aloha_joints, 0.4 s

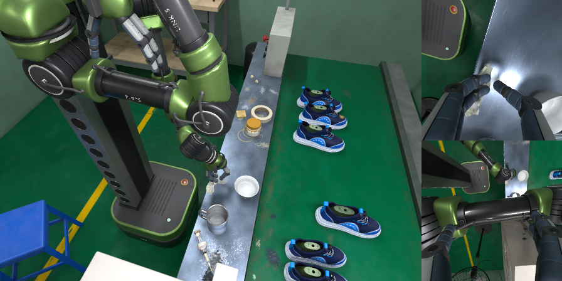R joints -1 77 130 -1 113 0, 262 -217 1399, 0 0 -100, 100 0 0, 126, tips 0 -75 146, 12 74 147, -12 74 147. L joints -51 4 93 -43 -77 -112, 436 -72 768, 12 3 -99, 96 25 12, 4, tips 0 11 145, 12 -10 147, -12 -10 147. Torso joints 606. Camera 573 -612 1680, -19 61 -77, 96 29 -1
[-0.884, 0.072, 1.624, -0.749, -1.348, -1.962, 0.03, 0.000, 0.011, 0.145, 0.012, -0.010, 0.147, -0.012, -0.010, 0.147, -0.016, 1.348, 2.273, -0.011, 1.965, 0.008, 1.00, 0.000, -0.075, 0.146, 0.012, 0.074, 0.147, -0.012, 0.074, 0.147, 0.606]

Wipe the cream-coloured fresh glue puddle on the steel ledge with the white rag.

[-0.893, 0.106, 1.581, -0.753, -1.347, -1.948, 0.05, 0.000, 0.011, 0.146, 0.012, -0.011, 0.147, -0.012, -0.012, 0.148, -0.015, 1.347, 2.273, -0.011, 1.965, 0.008, 1.00, 0.000, -0.075, 0.146, 0.012, 0.074, 0.147, -0.012, 0.074, 0.147, 0.606]
